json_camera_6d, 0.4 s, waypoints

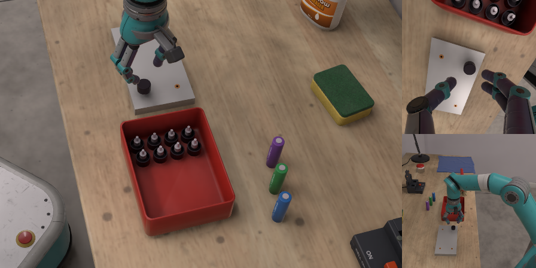R -86 -104 979, -8 57 82, -80 46 -39, 33, tips 0 -24 122, 10 23 123, -10 23 123. Camera 832, 8 -57 -82
{"arm": {"position": [-0.086, -0.104, 0.979], "rotation": [0.596, 0.685, -0.419, -0.800, 0.456, -0.390], "gripper": 0.033, "thumb": [0.000, -0.024, 0.122], "index": [0.010, 0.023, 0.123], "middle": [-0.010, 0.023, 0.123]}}

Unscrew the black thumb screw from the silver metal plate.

{"arm": {"position": [-0.089, -0.094, 0.993], "rotation": [0.248, 0.808, -0.534, -0.966, 0.162, -0.204], "gripper": 0.033, "thumb": [0.000, -0.025, 0.122], "index": [0.010, 0.023, 0.123], "middle": [-0.010, 0.023, 0.123]}}
